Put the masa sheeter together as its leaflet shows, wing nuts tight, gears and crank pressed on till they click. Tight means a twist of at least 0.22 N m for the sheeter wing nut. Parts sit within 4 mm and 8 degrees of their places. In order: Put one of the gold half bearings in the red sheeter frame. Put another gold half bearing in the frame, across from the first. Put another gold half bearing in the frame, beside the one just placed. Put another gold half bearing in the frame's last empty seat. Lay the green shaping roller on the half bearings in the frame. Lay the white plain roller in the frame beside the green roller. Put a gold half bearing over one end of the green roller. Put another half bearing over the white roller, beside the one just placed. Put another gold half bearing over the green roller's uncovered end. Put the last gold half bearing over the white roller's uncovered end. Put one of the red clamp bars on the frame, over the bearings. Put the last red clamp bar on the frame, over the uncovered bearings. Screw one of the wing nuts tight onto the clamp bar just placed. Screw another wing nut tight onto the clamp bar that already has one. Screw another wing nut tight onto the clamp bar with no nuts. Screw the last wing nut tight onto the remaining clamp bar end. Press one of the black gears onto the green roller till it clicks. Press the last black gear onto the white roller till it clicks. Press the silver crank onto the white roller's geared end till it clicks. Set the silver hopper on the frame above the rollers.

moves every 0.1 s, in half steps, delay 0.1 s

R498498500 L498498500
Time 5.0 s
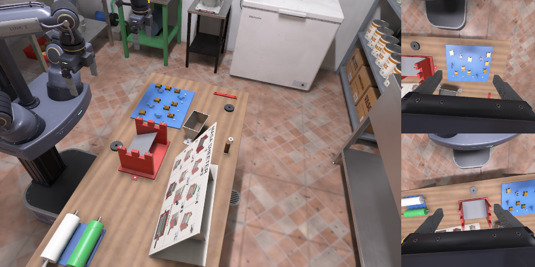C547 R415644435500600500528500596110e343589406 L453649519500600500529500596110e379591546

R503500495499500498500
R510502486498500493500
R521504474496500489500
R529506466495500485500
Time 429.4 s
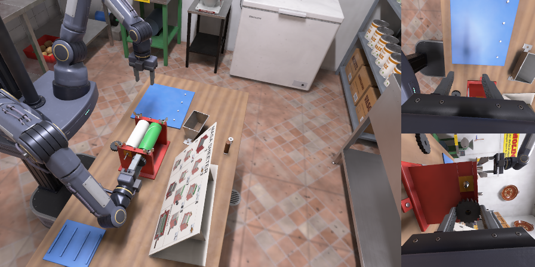C547 R461704401524499597499400499049e409639365 L456682492500600500596500472060e402583534

R499498506
R501498506
hold
R499500504
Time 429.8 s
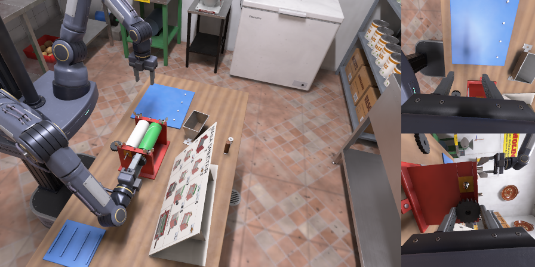C547 R462704402524499597499400499049e409639365 L456682492500600500596500472060e402583534

R499500506
R501498506
R499498506
R499498506
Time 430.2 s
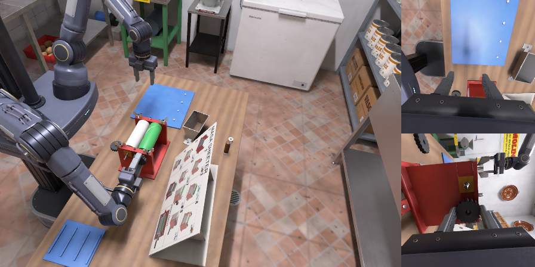C547 R462704403524499597499400499049e409639366 L456682492500600500596500472060e402583534

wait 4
R500498502
hold
R499498504
hold
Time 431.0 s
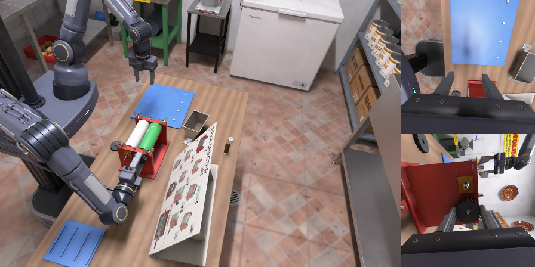C547 R462704403524499597499400499049e409639366 L456682492500600500596500472060e402583534

hold
R499498504
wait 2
R499498506
hold
R499500506
R499500506
hold
R501500506
R500500508
hold
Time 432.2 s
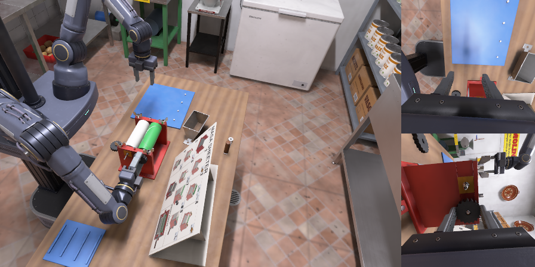C547 R462704404524499597499400499049e409638366 L456682492500600500596500472060e402583534

hold
R500500510
hold
hold
R501500513
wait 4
R500500510
R500498508
R499498506
R499498504
R498500501
R498500500
R497500497
R497500495
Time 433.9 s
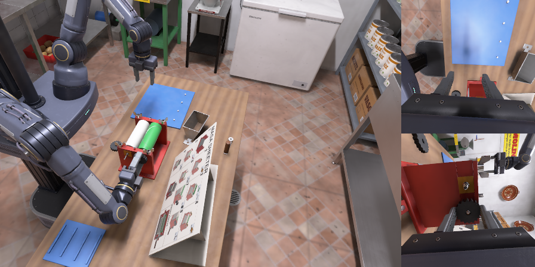C547 R462704404524499597499400499049e409639366 L456682492500600500596500472060e402583534

hold
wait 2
R497500497
hold
R497500495
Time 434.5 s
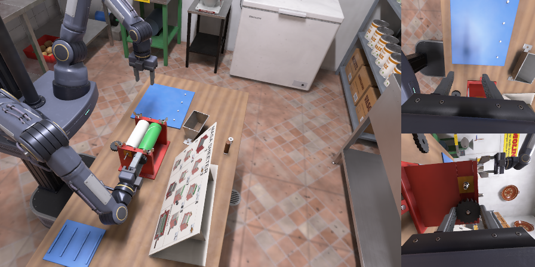C547 R462704403524499597499400499049e409639366 L456682492500600500596500472060e402583534

R497500495
hold
R497500497
hold
hold
R498498500
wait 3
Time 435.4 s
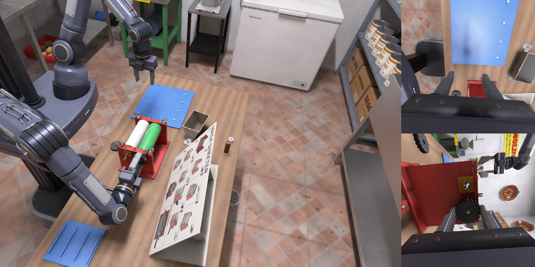C547 R462704403524499597500400500049e409639366 L456682492500600500596500472060e402583534

R498498500500500500517
hold
hold
hold
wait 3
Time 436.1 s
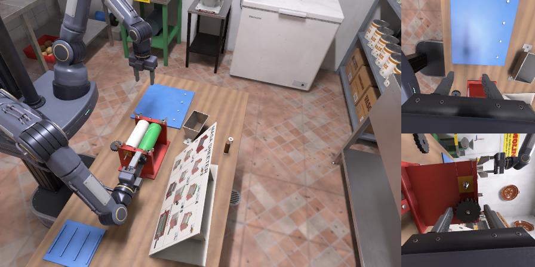C547 R462704403524499597499400499066e409639365 L456682492500600500596500472060e402583534

hold
R494500490
R489500477
R486498466
R482496463500500500504
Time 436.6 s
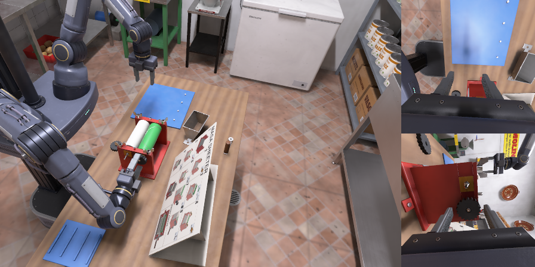C547 R460704398524499597499400499066e408639364 L456682492500600500596500472060e402583534

R473496467489500504500
R462492477478500505500
R455488489472500506500
R451488497470498507500
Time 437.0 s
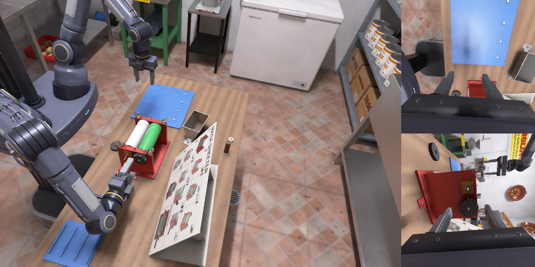C547 R453702393524513596503401513070e403630363 L456682492500600500596500472060e402583534

R449488498469498509500
R449488498467498509500e478426534
R450486496467498509500e477426538
R451486499467498509500
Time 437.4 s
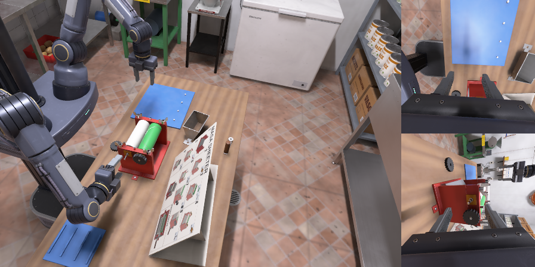C547 R443700392522537590508407536070e398614370 L456682492500600500596500472060e402583534

R454488503467498509500
R458492511467498509500
R464494520467498509500
R471498528468498507500
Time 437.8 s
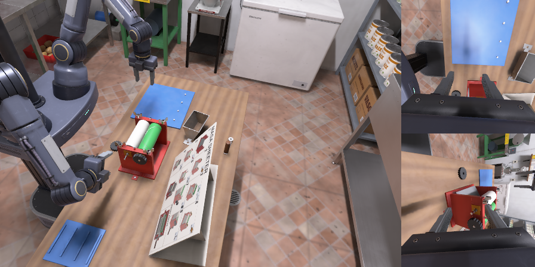C547 R434698394518559579513419558070e390599378 L456682492500600500596500472060e402583534

R474500531468498507500
R474502533468498507500
R474500533468498507500
R473500535467498509500
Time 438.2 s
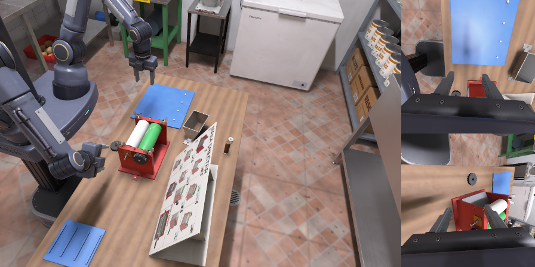C547 R428699400514577562516436575070e382589389 L456682492500600500596500472060e402583534

R475498535467498509500
R475498535467498509500e470470559
R476500531469498509500
R476500531470498507500
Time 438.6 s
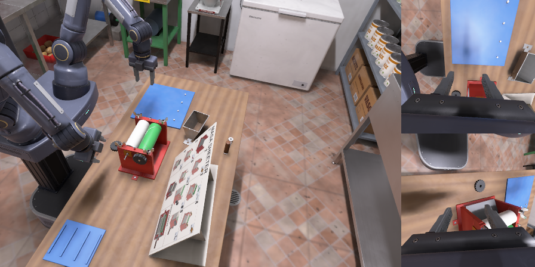C547 R423699408508590542518457589070e375583400 L456682492500600500596500472060e402583534

R479504534470498507500
R486508540472498506500
R495514546476498505500
R502520550481498504500
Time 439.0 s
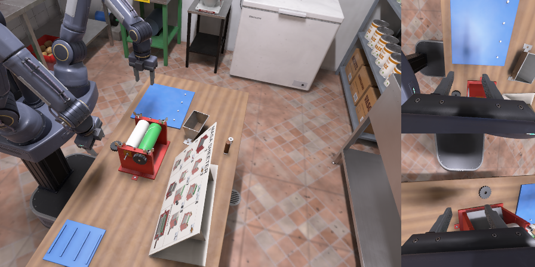C547 R421701416504597522518477596070e373580413 L456682492500600500596500472060e402583534

R508524551485498503500
R512526554485500503500
R513526557485500503500
R513526557485500503500e520526587
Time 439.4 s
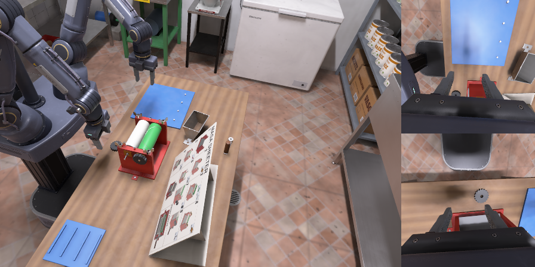C547 R423707428502599510518490598070e378583429 L456682492500600500596500472060e402583534

R513530550485498503500
R512534544487498503500
R510542535491500502500
R506550526
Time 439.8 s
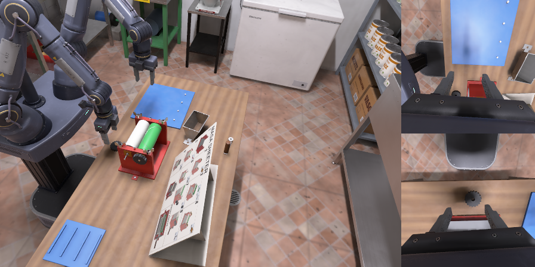C547 R426714438499600500517500598070e383591445 L456682492500600500596500472060e402583534

R505556515
R502560507
R501552502
R500544502
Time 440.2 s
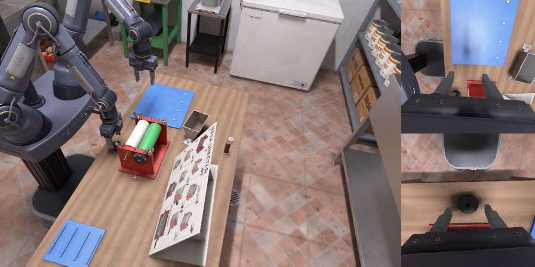C547 R427727440499600500518500598070e393598447 L456682492500600500596500472060e402583534

R500530500
R498520500
R498510500
hold
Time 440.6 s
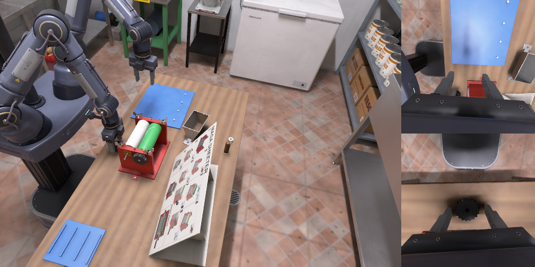C547 R427732440500600500518500598070e397601447 L456682492500600500596500472060e402583534

hold
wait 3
R497498497
hold
hold
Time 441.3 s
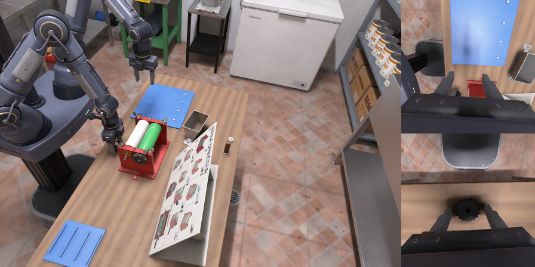C547 R427732440500600500518500598070e397601447 L456682492500600500596500472060e402583534

hold
R499504498500500500495
R499508496500500500492
R499510498
R500508500
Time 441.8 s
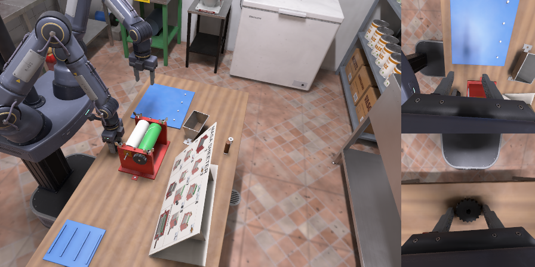C547 R427734440499600500518500598062e399602446 L456682492500600500596500472060e402583534

hold
R499500498
R499500498500500498476
hold
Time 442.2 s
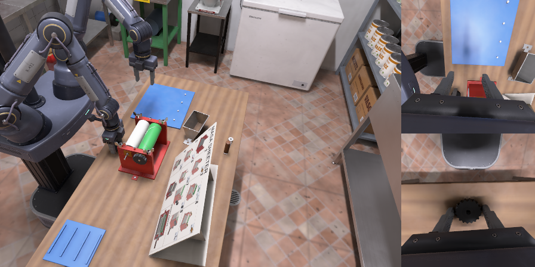C547 R427734439500600500518500598050e399603446 L456682492500600500596500472060e402583534

hold
hold
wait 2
R498488500
R496476499
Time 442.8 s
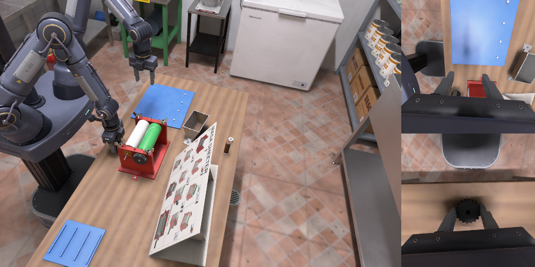C547 R427734439500600500518500598049e399602446 L456682492500600500596500472060e402583534

R496460499
R495448497
R496440493e454466503
R493436488e451464499
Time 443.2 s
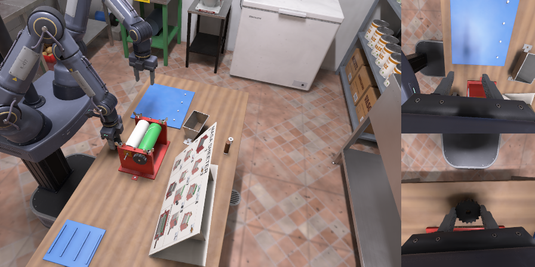C547 R427725439500600501518499598049e390595446 L456682492500600500596500472060e402583534

R488440481e456466487
R486446472502500500500e461466472
R486456464511500498500e475466443
R484464455519500496500e482466413
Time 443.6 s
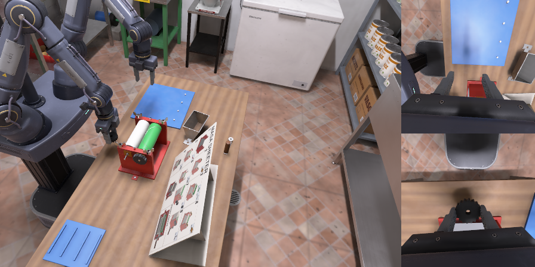C547 R425713435500600502517498598049e382588439 L456682492500600500596500472060e402583534

R484470447524500495500
R482474444524500495500
R482474444522502495500
R482474444524502495500
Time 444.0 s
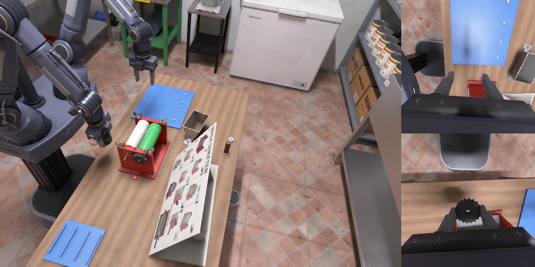C547 R422706423504598519517480596049e378582417 L456682492500600500596500472060e402583534

R485478449524500495500
R493482451524500493500
R502488455528500494500
R507492461532502495500
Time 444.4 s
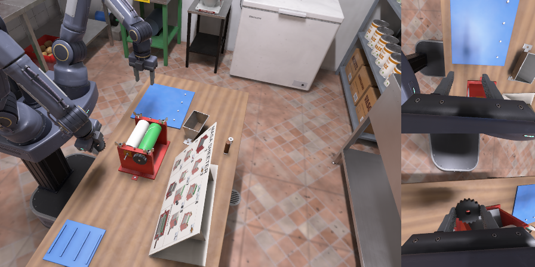C547 R420702412508592537517462591049e375583399 L456682492500600500596500472060e402583534

R512498466532502493500
R516500467533502491500
R516500467533502491500
R517498465535502492500e538540452
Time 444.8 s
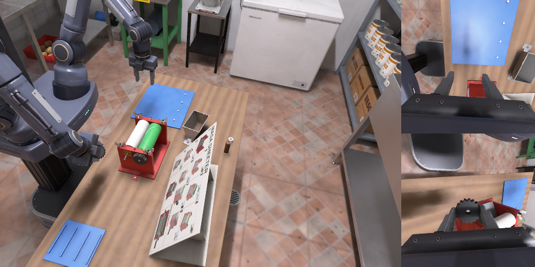C547 R423702405512580559516440579049e380589387 L456682492500600500596500472060e402583534

R516498467533502491500
R516500467533502491500
R514500466532502493500
R515498464534502494500
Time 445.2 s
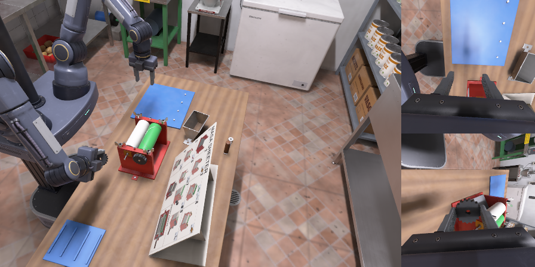C547 R427702397517562576512422561049e388599377 L456682492500600500596500472060e402583534

R518498469533502491500
R521500474533502491500
R526502486533502491500
R532504495533502491500
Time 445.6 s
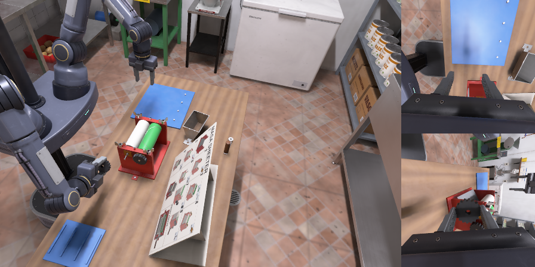C547 R432702391520540589509409540049e393612366 L456682492500600500596500472060e402583534

R537504501533502491500
R540504505533502491500
R536504511533502491500
R534504514532504493500e524568485
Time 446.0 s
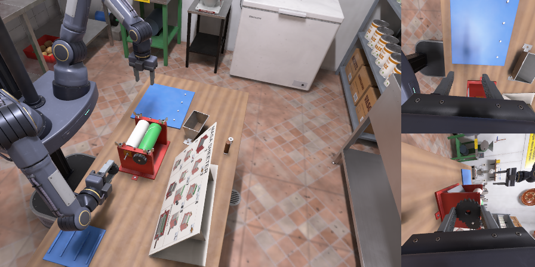C547 R440703391523516596503401516049e398627360 L456682492500600500596500472060e402583534

R526504521522502495500
R521502526511500496500
R512500526507500498500
R505500522
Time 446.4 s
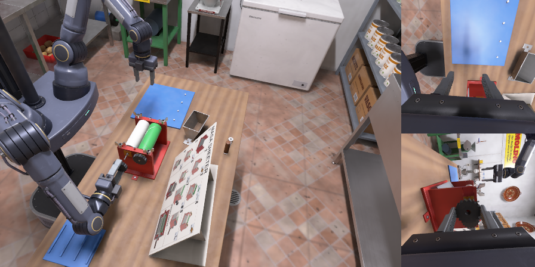C547 R446704395524501597500400501049e402634360 L456682492500600500596500472060e402584534

hold
R499498504
hold
hold
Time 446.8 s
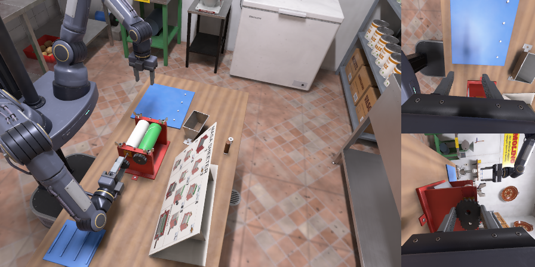C547 R446704397524500597500400500049e402634360 L456682492500600500596500472060e402584534

hold
hold
R497500503
hold
hold
R500498502
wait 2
R499496504
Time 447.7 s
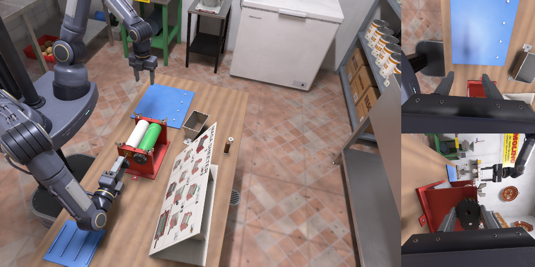C547 R446704398524500597500400500049e402634360 L456682492500600500596500472060e402584534

R502494509500502502500
R502496509
R500498508500500500500
R499498506
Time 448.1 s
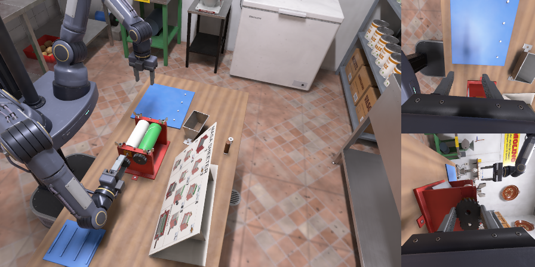C547 R447704399525500597500400500049e402633361 L456682492500600500596500472060e402584534

R499498506
R499498506
R501498506
hold
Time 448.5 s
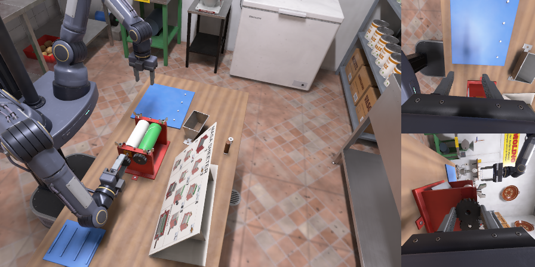C547 R447704400525500597500400500049e403633361 L456682492500600500596500472060e402584534

R499498506
R499498506
R501498506
R501498506
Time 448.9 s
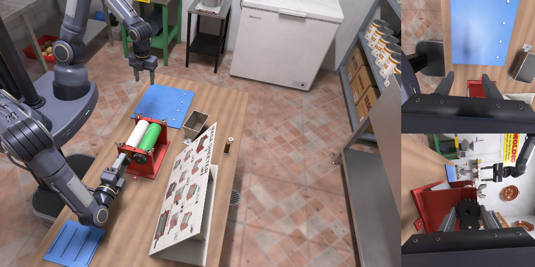C547 R447703401525500597500400500049e403633361 L456682492500600500596500472060e402584534

R499498506
R499498506
R501498504
R501498504
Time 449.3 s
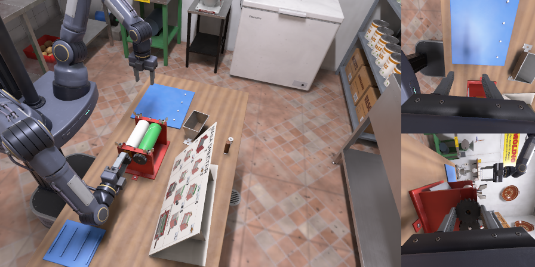C547 R448703402525500597500400500049e403633361 L456682492500600500596500472060e402584534

R499498506
R499498506
R501498506
R501500506
